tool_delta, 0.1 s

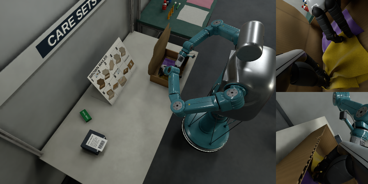R 295 1196 945, -36 93 -7, -42 -23 -88, 0, tips 13 36 125, 22 50 126, 1 52 126. L 184 1190 897, -33 94 1, 12 5 -99, 0, tips 14 -43 126, 22 -49 125, 7 -53 128. Base. Camera 1228, 0 85 52, 100 0 0

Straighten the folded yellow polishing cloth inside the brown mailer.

R500499500500500500500t506536483i496477488m504487493 L510500499498508505500t506462481i497521489m497517491
